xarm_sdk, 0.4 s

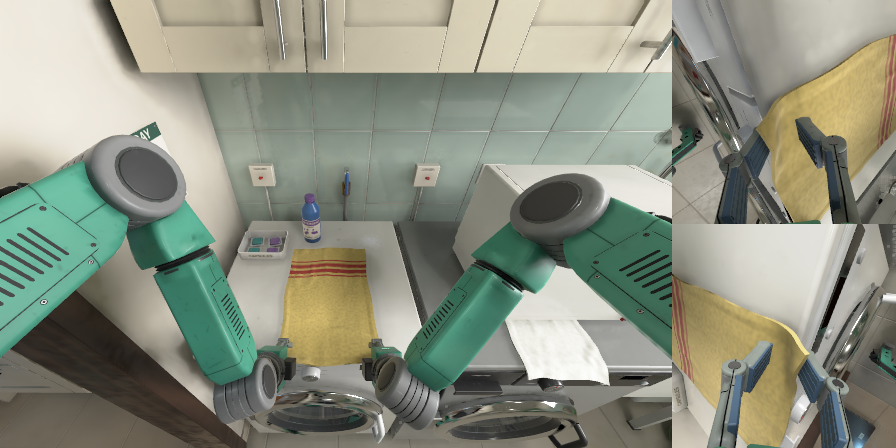R 387 -93 874, 59 8 -81, -81 1 -59, 26. L 388 120 874, 58 -9 -81, 81 -1 58, 26. Base. Head 0 39. Camera 130 0 1492, 78 0 -63, 0 -100 0
right.set_servo_cartesian([386.9, -92.6, 874.2, -143.8, 3.9, -87.7])
right.set_gripper_position(190)
left.set_servo_cartesian([388.1, 119.8, 873.9, 144.1, 3.8, 86.3])
left.set_gripper_position(192)
base.move(0.0, 0.0, 0.0)
head.move(0.0, 39.0)

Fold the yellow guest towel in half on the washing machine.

right.set_servo_cartesian([375.9, -91.6, 866.1, -143.8, 3.9, -87.7])
right.set_gripper_position(1)
left.set_servo_cartesian([377.9, 120.0, 866.0, 144.2, 3.8, 86.3])
left.set_gripper_position(0)
